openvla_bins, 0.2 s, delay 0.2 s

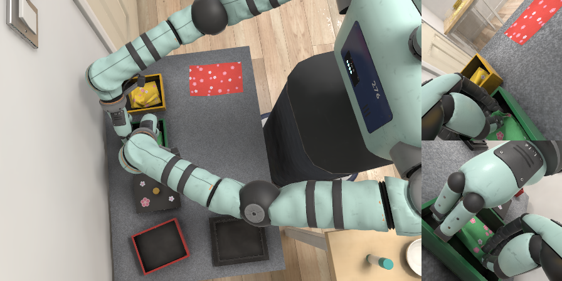R -225 -24 915, 2 21 98, 11 97 -21, 0, tips 12 38 101, 18 48 104, 4 50 104. L -156 -28 915, 2 21 98, 12 97 -21, 0, tips 11 -35 103, 17 -45 104, 3 -46 104. Base. Camera 918, -2 -21 -98

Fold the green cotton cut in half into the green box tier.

128 128 128 128 128 128 16 128 119 131 128 133 130 128 129 130 128 128 128 128 128 128 34 128 130 128 128 127 128 128 127 128 128 128 128
